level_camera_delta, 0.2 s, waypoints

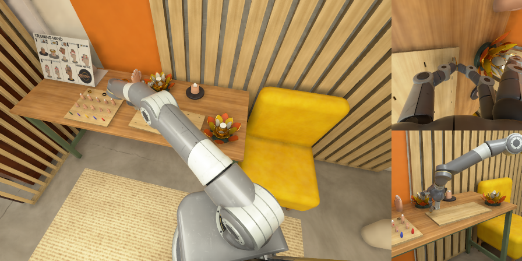R -329 814 775, 15 84 52, 24 -54 81, 0, tips 0 -14 175, 30 117 164, 0 10 177, -30 119 162. Base. Head -10 56. Camera 882, 0 83 56, 100 0 0

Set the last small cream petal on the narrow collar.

R500494500t500503499i500498501m500496499r500492506 B500500500 E499500
